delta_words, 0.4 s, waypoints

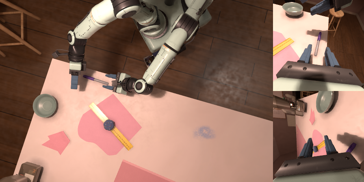R -295 997 135, -20 56 -80, -20 78 59, 40. L -148 1055 155, -79 58 19, 24 0 97, 45. Camera 2025, 0 99 10, 100 0 0

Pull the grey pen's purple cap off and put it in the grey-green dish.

R right 0 L left 26 down 51 away 3 ccw 1
